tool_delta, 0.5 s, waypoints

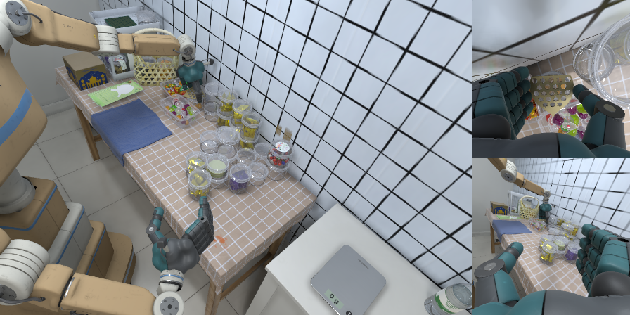R -61 763 467, 2 0 100, 97 -25 -2, 119, tips 0 -74 180, 43 71 184, 14 71 184, -14 71 184, -43 71 184. L -93 881 1262, 17 97 19, 39 11 -91, 89, tips 0 60 180, 43 -55 184, 14 -55 184, -14 -55 184, -43 -55 184. Camera 990, 9 73 68, 99 -13 0

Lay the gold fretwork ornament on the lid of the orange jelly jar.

R500500500500500500501t500499500i500501500m500500500r500500500l500501500 L500500500500500500508t500505500i500495500m500495500r500495500l500495500
